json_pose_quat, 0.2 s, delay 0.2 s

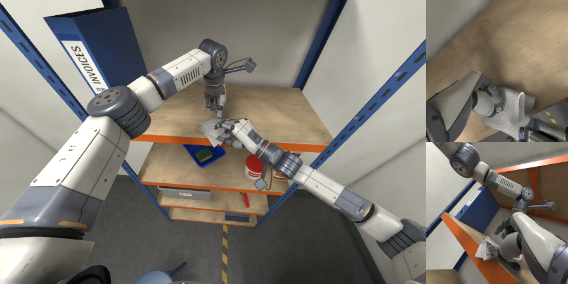R 460 13 1334, 49 74 -47, 26 39 88, 16, tips 15 25 125, 16 69 126, 6 43 75, -10 40 67, -21 39 60. L 548 17 1328, -40 -5 -91, -92 1 40, 10, tips 15 -29 125, 15 -64 125, 6 -43 74, -10 -40 66, -21 -39 60. Camera 118 7 1667, 67 6 -74, 8 -100 0
{"right": {"position": [0.460, 0.013, 1.334], "rotation": [0.149, 0.246, 0.820, 0.494], "gripper": 0.016, "thumb": [0.015, 0.025, 0.125], "index": [0.016, 0.069, 0.126], "middle": [0.006, 0.043, 0.075], "ring": [-0.010, 0.040, 0.067], "little": [-0.021, 0.039, 0.060]}, "left": {"position": [0.548, 0.017, 1.328], "rotation": [0.161, 0.693, -0.691, -0.128], "gripper": 0.010, "thumb": [0.015, -0.029, 0.125], "index": [0.015, -0.064, 0.125], "middle": [0.006, -0.043, 0.074], "ring": [-0.010, -0.040, 0.066], "little": [-0.021, -0.039, 0.060]}}

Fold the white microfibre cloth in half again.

{"right": {"position": [0.449, 0.013, 1.334], "gripper": 0.017, "thumb": [0.015, 0.024, 0.125], "index": [0.015, 0.069, 0.126]}, "left": {"position": [0.535, 0.018, 1.327], "rotation": [0.162, 0.693, -0.691, -0.129], "gripper": 0.011, "index": [0.014, -0.067, 0.126], "ring": [-0.010, -0.040, 0.067], "little": [-0.021, -0.039, 0.059]}}
